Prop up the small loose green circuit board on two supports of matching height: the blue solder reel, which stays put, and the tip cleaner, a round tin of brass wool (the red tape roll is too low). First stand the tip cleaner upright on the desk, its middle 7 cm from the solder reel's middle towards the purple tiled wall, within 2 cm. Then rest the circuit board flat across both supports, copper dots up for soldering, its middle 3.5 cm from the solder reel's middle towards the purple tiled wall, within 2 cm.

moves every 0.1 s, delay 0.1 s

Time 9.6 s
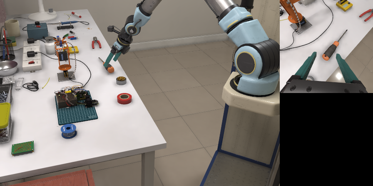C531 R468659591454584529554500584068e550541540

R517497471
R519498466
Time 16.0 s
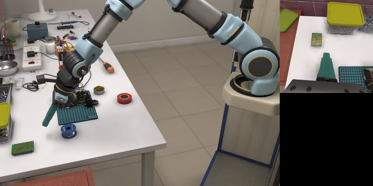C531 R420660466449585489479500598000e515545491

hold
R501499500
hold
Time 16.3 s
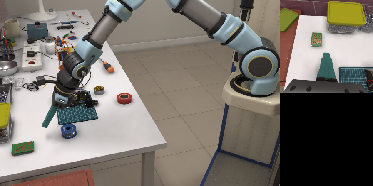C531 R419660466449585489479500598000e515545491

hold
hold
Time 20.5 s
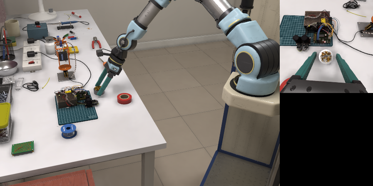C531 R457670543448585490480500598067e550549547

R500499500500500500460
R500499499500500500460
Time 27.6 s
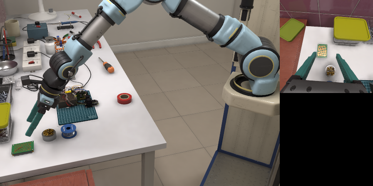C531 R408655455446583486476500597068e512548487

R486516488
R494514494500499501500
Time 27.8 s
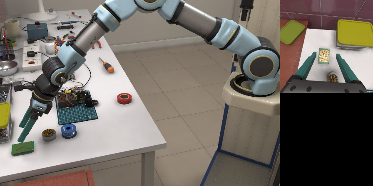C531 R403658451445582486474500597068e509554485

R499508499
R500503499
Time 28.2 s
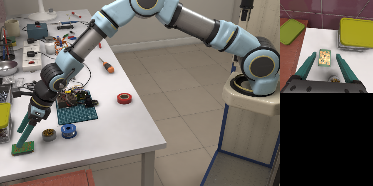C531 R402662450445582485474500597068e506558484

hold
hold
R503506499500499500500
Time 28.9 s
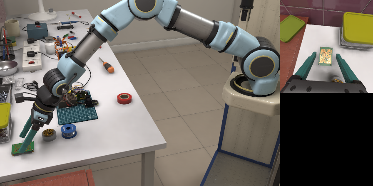C531 R404667450445582484472501596068e505560484

R501506500
R501502501
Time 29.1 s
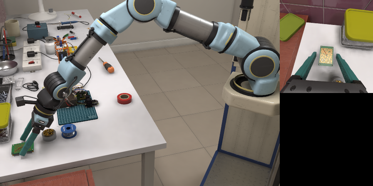C531 R404670450445582484472501596068e505561483

R501500500
hold
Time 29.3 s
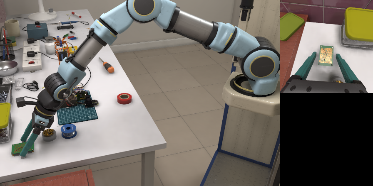C531 R404670450445582484472501596068e505562483

hold
R500499500500500500460
R500499500500500500460
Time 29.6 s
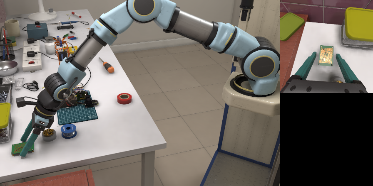C531 R404670450445582484472501596068e505562483

R501499500500500500460
R501499500500500500460
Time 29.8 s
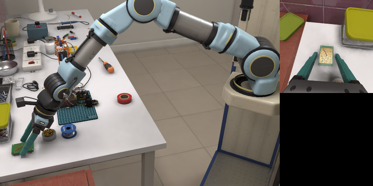C531 R404670450445582484472501596058e505562483

R500499500500500500460
R500499500500500500490
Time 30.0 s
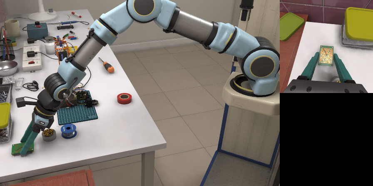C531 R404670450445582484472501596049e505562483

R501499500500500500490
R501499500500500500490
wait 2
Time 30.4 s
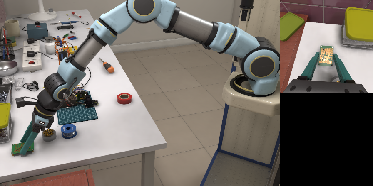C531 R404670450445582484472501596049e505562483

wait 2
R501491501
R502482502
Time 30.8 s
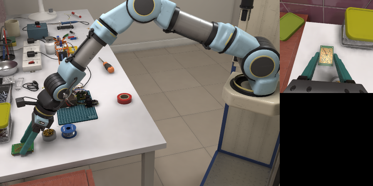C531 R404669450445582484472501596049e505561483

R508472506501500500500
R514468511501500499500e515472509
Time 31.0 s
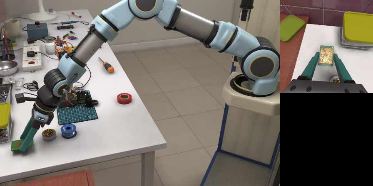C531 R405664451445582484472500596049e507557484

R523470517e519468513
R530477522500500498500e522468517
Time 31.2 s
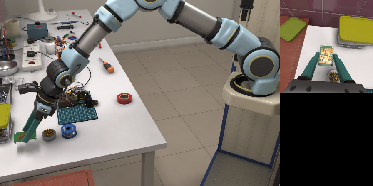C531 R408658453446582484472500596049e509553485

R534484525500500498500
R534492525501500498500
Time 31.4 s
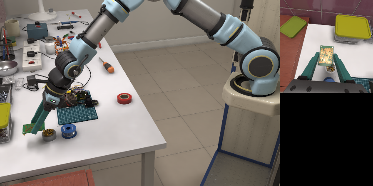C531 R415654458446583485473500596049e514546488

R529501523
R523508518500500498500
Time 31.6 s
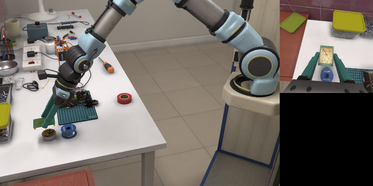C531 R423653463447584485473500596049e518540491

R514510511
R507510505
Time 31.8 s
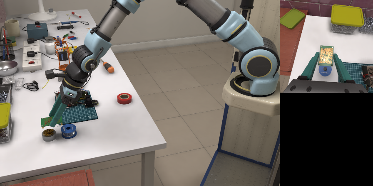C531 R427656467449584485473500596049e521538494

R503507502
hold
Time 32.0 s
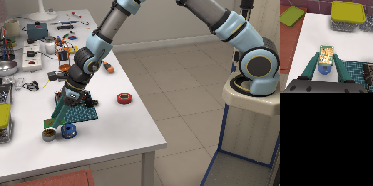C531 R428658467449585485473500596049e520539493

hold
hold
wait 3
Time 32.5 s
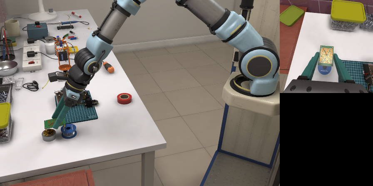C531 R428658467449585485473500596049e520539493

R500499499
hold
R501499499
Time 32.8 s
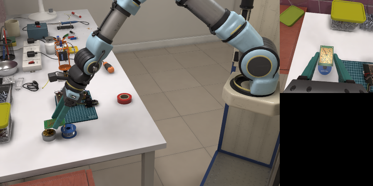C531 R428658467449585485473500596049e520539493

hold
hold
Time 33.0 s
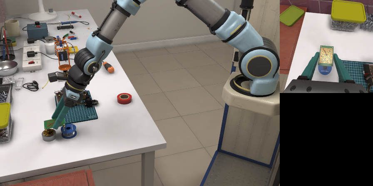C531 R428658467449585485473500596049e520539493

R501505500
R502511500
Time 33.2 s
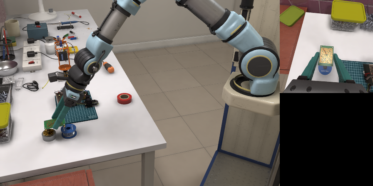C531 R428658467449584485473500596049e520539493

R502512500
R501510500501501500500
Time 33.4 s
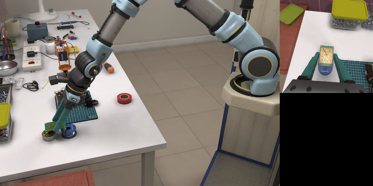C531 R428661467449584485473501596049e519540492

R500507500
R500504500500500500500
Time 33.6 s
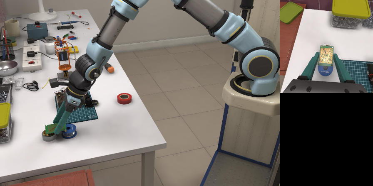C531 R428663467448584486473500596049e517541488

R501502501
hold
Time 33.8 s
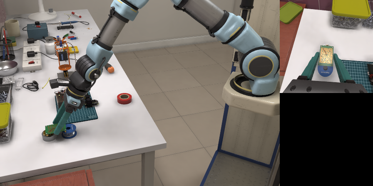C531 R428664467448584486473500596049e517541489

hold
R501502500500500499519
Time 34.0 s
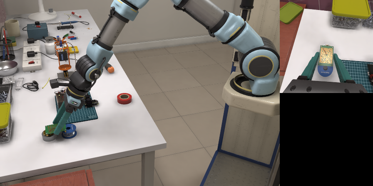C531 R428664467448584485473500596049e517541489

hold
hold
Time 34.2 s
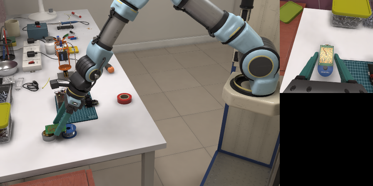C531 R428664467449584485473500596059e517541489

hold
R502493501
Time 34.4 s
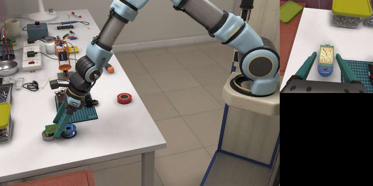C531 R428664467449585485473500596068e517542489

R504483501
R507471502
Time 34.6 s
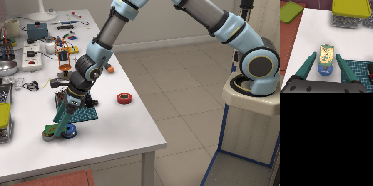C531 R429662467449585485473500596068e518541490

R510461503
R512458505
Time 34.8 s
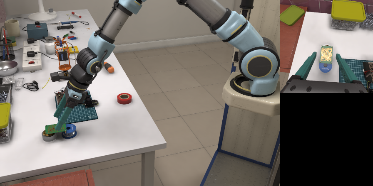C531 R430655467449585485473500596068e521537492

R513463504
R511471503
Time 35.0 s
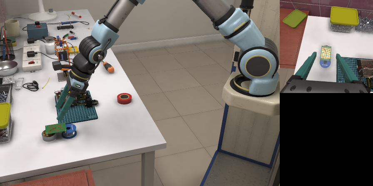C531 R434645468449584486473500596068e529530497

R508480502500500500500
R505489501
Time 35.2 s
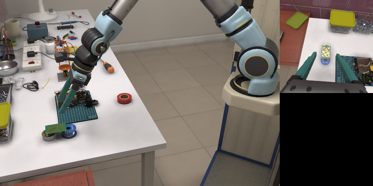C531 R435641469448584486473500596068e531528498

R503496500
hold
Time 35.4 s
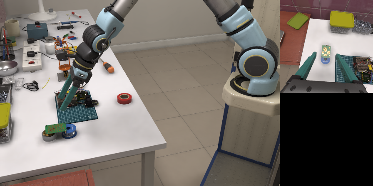C531 R436639469448584486473500596068e533527499

R500499500
hold
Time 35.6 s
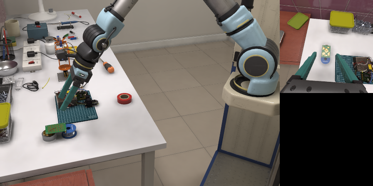C531 R436639469449585486473500596068e533527499

hold
hold
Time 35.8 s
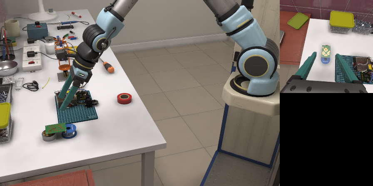C531 R436639469449585486473500596068e533527499

hold
hold
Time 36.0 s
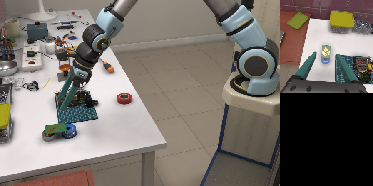C531 R436639469449585486473500596068e533527499

hold
hold
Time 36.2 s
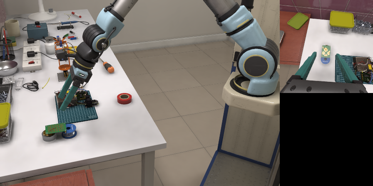C531 R436639469449585486473500596068e533527499

done
